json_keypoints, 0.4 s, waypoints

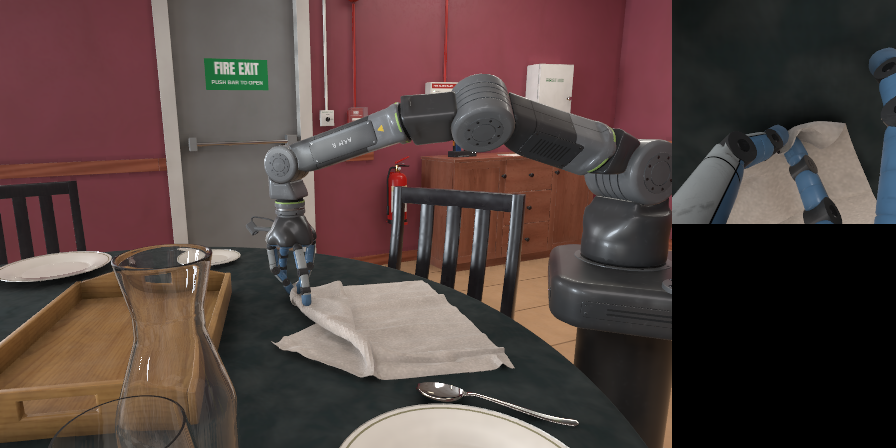R 627 213 24, -1 0 -100, -71 -70 0, 0, tips 0 -6 148, 89 0 145, 0 9 151, -90 0 145. Camera 172 1019 347, 39 -90 -21, -92 -40 -2
{"arm": {"points": [627.4, 212.2, 144.4, 633.8, 219.8, 24.4, 619.6, 205.7, 24.4], "thumb": [0.0, -6.0, 148.3], "index": [89.5, 0.2, 145.1], "middle": [0.0, 8.6, 150.7], "ring": [-89.8, -0.1, 144.9]}}

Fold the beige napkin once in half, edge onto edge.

{"arm": {"points": [630.2, 214.1, 144.4, 637.5, 222.3, 24.4, 622.1, 207.0, 24.4], "thumb": [0.0, -20.4, 145.7], "index": [104.8, 0.2, 136.4], "middle": [0.0, 17.7, 145.6], "ring": [-106.0, -0.1, 136.2]}}
